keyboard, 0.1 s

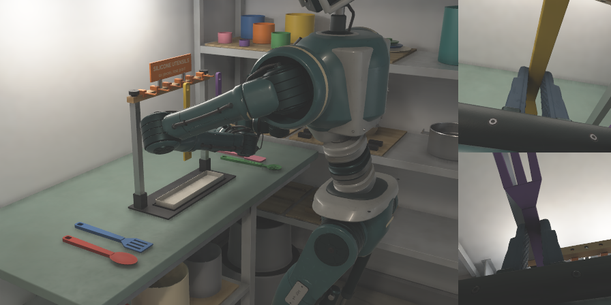R -26 471 1681, -86 0 51, -51 1 -86, 16. L -119 470 1532, -79 -1 61, 61 0 79, 17. Base. Camera 694, 0 33 94, 100 0 0

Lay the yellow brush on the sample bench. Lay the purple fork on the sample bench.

R> d1 x16 L> d1 s1 x17
